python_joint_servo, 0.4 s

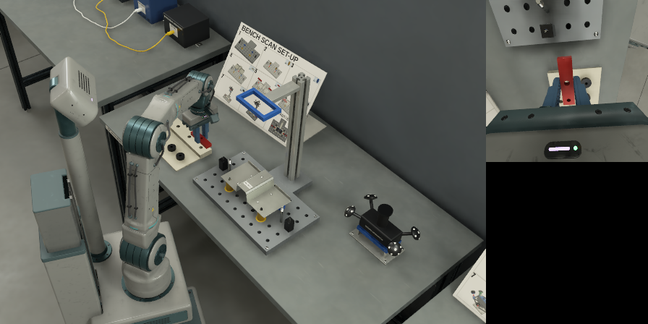R joints -49 7 4 101 0 72 120, 320 337 120, 0 0 -100, -92 -38 0, 21. Torso joints 271. Base. Camera 4 -1141 1504, 21 68 -70, 96 -28 2
arm.servo_j([-0.848, 0.114, 0.070, 1.770, -0.005, 1.255, 2.097])
arm.gripper.move(0.021)
torso.move(0.271)
base.move(0.000, 0.000, 0.000)

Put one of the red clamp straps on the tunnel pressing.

arm.servo_j([-0.704, 0.072, -0.027, 1.817, 0.006, 1.251, 1.862])
arm.gripper.move(0.000)
